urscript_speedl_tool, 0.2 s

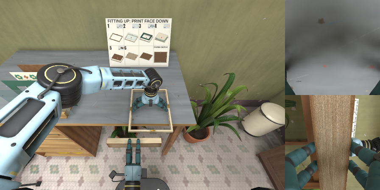R -37 562 165, 0 0 100, 0 -100 0, 47, tips 19 -31 131, 19 32 131, -19 32 131, -19 -31 130. L 36 567 357, -1 100 0, 100 1 0, 112, tips 18 91 115, 19 -86 119, -19 -87 119, -19 91 116. Base. Head 0 51. Camera 1430, 0 78 62, 100 0 0

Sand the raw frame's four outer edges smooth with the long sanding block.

speedl(in_tool([-0.003, -0.002, -0.013, 0.00, 0.00, 0.00]), a=5) # right
rq_move(181) # right
set_thumb([0.000, 0.000, 0.000]) # right
set_index([0.000, 0.000, 0.000]) # right
set_middle([0.000, 0.000, 0.000]) # right
set_ring([0.000, 0.000, 0.000]) # right
speedl(in_tool([-0.003, -0.001, -0.047, -0.03, 0.00, -0.01]), a=5) # left
rq_move(0) # left
set_thumb([0.000, 0.000, 0.000]) # left
set_index([0.000, 0.000, 0.000]) # left
set_middle([0.000, 0.000, 0.000]) # left
set_ring([0.000, 0.000, 0.000]) # left
set_base([0.000, 0.000, 0.00])
set_head([0.00, 0.00])
